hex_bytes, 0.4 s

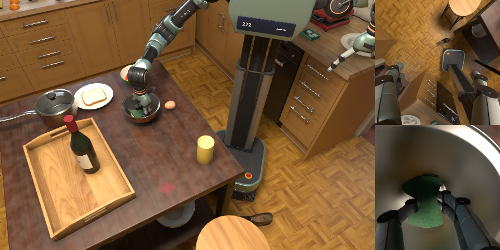R -205 942 897, -1 100 0, 74 1 -67, 17, tips 0 -36 145, 12 -2 146, -12 -2 146. L 573 577 752, 0 100 0, -96 0 29, 126, tips 0 75 145, 12 -74 147, -12 -74 147. Camera 974, 0 75 66, 100 0 0

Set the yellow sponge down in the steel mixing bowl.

7ED7DA801800800800FB5800800800800800800800800800800800800800800800000800800800800800800800800800
